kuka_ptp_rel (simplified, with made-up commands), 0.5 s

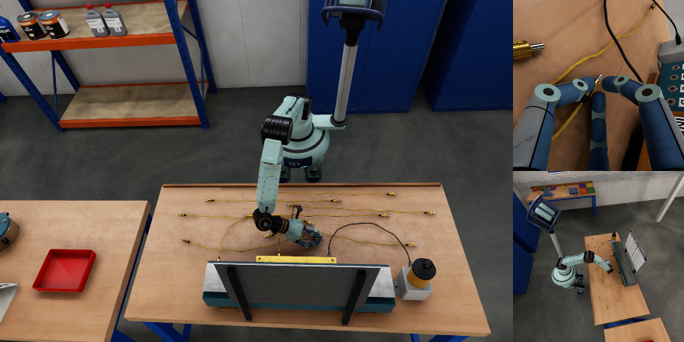R joints 14 50 88 -118 -71 96, 532 69 22, 3 84 -54, 88 24 42, 10, tips 0 -13 147, 11 7 147, -11 7 147. Torso joints 280. Base. Camera 1204 -18 1310, -62 -11 -78, -6 99 -10

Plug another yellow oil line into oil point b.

PTP_REL {A1 -0.24, A2 0.79, A3 -2.24, A4 0.75, A5 0.27, A6 2.07}
GRIP(23.3)
SET_thumb({thumb_x 0.0, thumb_y -7.0, thumb_z -0.8})
SET_index({index_x 5.1, index_y 2.6, index_z 0.3})
SET_middle({middle_x -6.7, middle_y 3.5, middle_z -0.1})
